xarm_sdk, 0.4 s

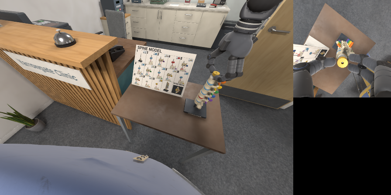R 597 -101 284, -1 -1 -100, -80 -59 1, 32, tips 0 -28 158, 15 26 160, -15 27 160. Base. Camera 124 29 576, 57 27 -78, 43 -90 0
arm.set_servo_cartesian([596.5, -101.0, 284.3, 179.4, -0.2, -53.5])
arm.set_gripper_position(179)
arm.move_thumb(0.0, -28.2, 158.1)
arm.move_index(15.2, 25.9, 159.7)
arm.move_middle(-15.2, 26.6, 160.2)
base.move(0.0, 0.0, 0.0)

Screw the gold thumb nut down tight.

arm.set_servo_cartesian([595.8, -99.4, 284.9, 179.7, 0.3, -8.0])
arm.set_gripper_position(180)
arm.move_thumb(0.0, -28.1, 158.1)
arm.move_index(15.2, 26.0, 159.6)
arm.move_middle(-15.2, 26.5, 160.2)
